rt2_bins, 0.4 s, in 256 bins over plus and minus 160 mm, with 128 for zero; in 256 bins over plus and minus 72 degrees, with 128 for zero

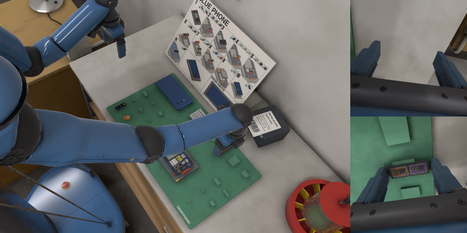R 621 -338 27, 0 0 -100, 100 -7 0, 76. L 520 216 132, 1 0 -100, 0 100 0, 94. Base. Camera 125 -563 1069, 35 36 -86, 78 -63 6

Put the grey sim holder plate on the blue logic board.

0 128 128 128 128 128 129 81 128 128 128 128 128 128 0 128 128 128
